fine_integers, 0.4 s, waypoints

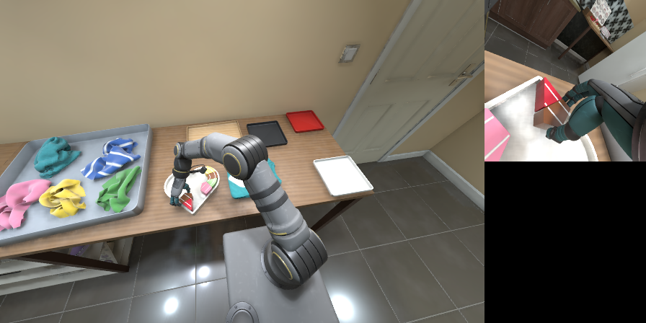R 356 339 39, 1 0 -100, -80 59 -1, 50, tips 12 7 104, 18 70 105, 3 70 105. Base. Head -10 52. Camera 14 146 677, 61 -11 -79, -17 -98 0
35578,33929,3929,-14092,27962,-14,5043,1200,656,10434,1758,6968,10516,319,6951,10547,0,0,0,-1754,9066

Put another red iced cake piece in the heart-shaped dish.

35612,33970,5742,-13969,28026,-24,5115,1301,753,10434,1757,7106,10516,322,7078,10549,2,-13,0,-1758,9057
